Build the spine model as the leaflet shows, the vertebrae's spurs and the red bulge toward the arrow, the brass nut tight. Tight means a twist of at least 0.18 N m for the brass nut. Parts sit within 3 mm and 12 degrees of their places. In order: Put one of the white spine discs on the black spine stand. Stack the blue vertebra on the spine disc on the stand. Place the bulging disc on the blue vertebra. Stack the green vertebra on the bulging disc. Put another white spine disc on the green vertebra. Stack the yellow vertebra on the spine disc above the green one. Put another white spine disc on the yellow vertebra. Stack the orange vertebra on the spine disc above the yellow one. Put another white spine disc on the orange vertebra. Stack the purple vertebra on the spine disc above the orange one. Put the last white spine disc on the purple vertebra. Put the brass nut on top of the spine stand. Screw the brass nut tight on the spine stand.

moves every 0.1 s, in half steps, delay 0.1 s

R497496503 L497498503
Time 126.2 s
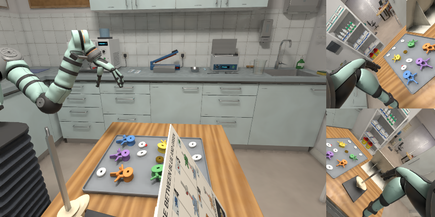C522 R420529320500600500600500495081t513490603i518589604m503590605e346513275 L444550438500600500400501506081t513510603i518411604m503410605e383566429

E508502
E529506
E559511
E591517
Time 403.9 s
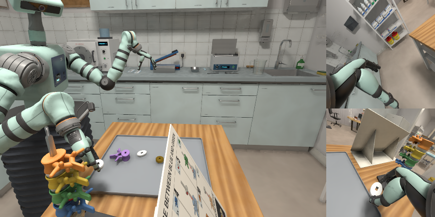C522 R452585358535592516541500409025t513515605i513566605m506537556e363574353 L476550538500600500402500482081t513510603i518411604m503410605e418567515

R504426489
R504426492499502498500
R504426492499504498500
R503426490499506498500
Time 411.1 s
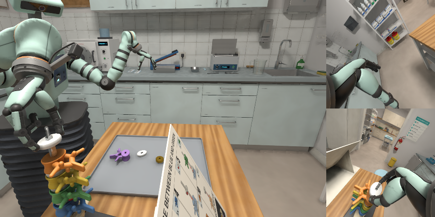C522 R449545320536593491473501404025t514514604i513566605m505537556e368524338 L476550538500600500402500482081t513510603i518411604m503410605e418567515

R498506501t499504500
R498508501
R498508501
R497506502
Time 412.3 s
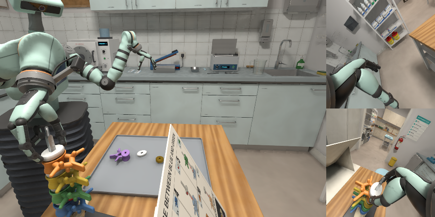C522 R449551320536593491473501404025t513514605i513566605m505537556e368526338 L476550538500600500402500482081t513510603i518411604m503410605e418567515

R498500501
R498500501
R497502502
Rt500506499i500495500
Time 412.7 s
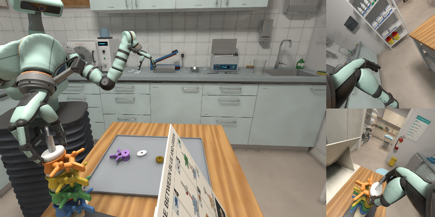C522 R449551320536593491473501404025t513514605i513566605m505537556e368527338 L476550538501600500402500482081t513510603i518411604m503410605e418567515

R498496501t500508499i500493500
Rm500500499
Rm500500498
Ri501493499
hold
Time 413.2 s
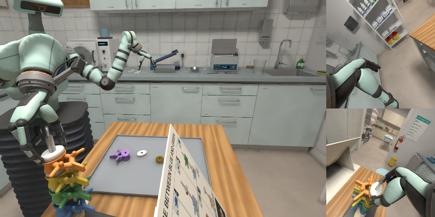C522 R449551320536593491473501404024t513515604i512565605m505537555e368526338 L476550538500600500402500482081t513510603i518411604m503410605e418567515

hold
Rt501507499i501494499m500500499
Rt500503500i500498500
Rt500499500i500501500m500500501
Rm500500501
Rt500498500i500502500
Rt500498500i500502500
Rt500495500i500504500
Rt500492500i500506500m500499503
Rm500500505
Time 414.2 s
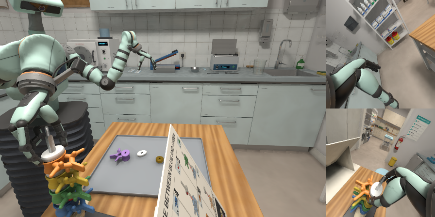C522 R449551320536593491473501404031t513510605i512570605m505537555e368526338 L476550538500600500402500482081t513510603i518411604m503410605e418567515

Rt500496500m500500505
Rm500500504
Rm500500503
hold
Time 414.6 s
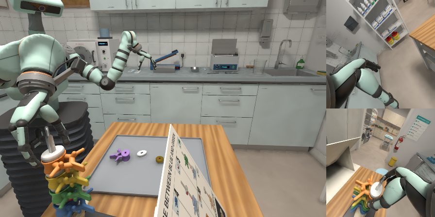C522 R449551320536593491473501404038t513505605i512573605m505537562e368526338 L476550538500600500402500482081t513510603i518411604m503410605e418567515

hold
R488490507500494500500
R477484513499488498500
R465478520499484498500
R457474526500478500500
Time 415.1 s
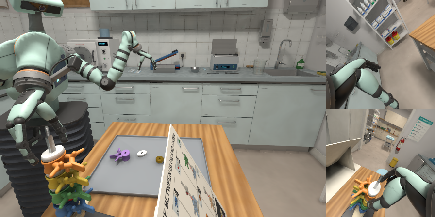C522 R446549322537593493479501402038t513505605i512573605m505537562e363530338 L476550538500600500402500482081t513510603i518411604m503410605e418567515

R457476533498472501500
R463482537497466500500
R477492538499464498500
R488500537500464500500t500499500i500502500
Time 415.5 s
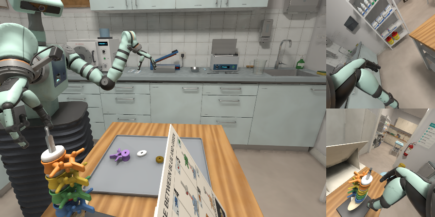C522 R438545329538592500501499400038t513505605i512573605m505537562e355539340 L476550538500600500402500482081t513510603i518411604m503410605e418567515

R494504535500464500500e495552509
R497506535500464500500t500497500i500503500e500554510
R498508537500464500500t500498500e501550512
R499508538500464500500t500497500i500503500e503550513
